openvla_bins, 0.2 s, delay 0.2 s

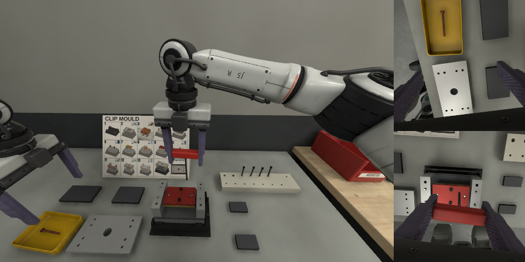R -32 83 385, 0 86 51, 99 6 -10, 75. L -402 182 380, 0 86 52, 2 -52 86, 128. Base. Camera 526, 0 -86 -51

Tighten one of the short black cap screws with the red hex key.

125 130 129 128 127 127 130 128 128 128 128 128 128 255 128 128 128
